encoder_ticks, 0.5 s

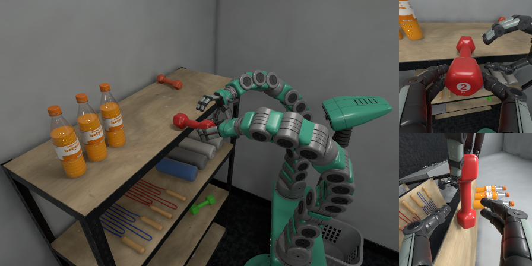R joints -30 1 4 13 31 20 -27, 524 165 1554, 50 82 -27, 25 17 95, 56, tips 0 -37 146, 12 36 146, -12 36 146. L joints 2 -3 10 13 12 27 59, 491 246 1546, 81 -39 -44, -44 -90 0, 51, tips 0 33 145, 12 -37 146, -12 -31 147. Camera 324 1015 2061, 21 -80 -56, -97 -25 0
1709,2064,2090,2199,2399,2270,1744,56,0,-37,146,12,36,146,-12,36,146,2076,2010,2161,2198,2185,2357,2721,51,0,33,145,12,-37,146,-12,-31,147

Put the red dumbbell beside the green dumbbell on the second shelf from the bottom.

1715,2080,2077,2180,2400,2283,1779,56,0,-36,146,12,36,146,-12,36,146,2076,2010,2160,2196,2187,2358,2723,36,0,3,135,12,-12,140,-12,-7,139
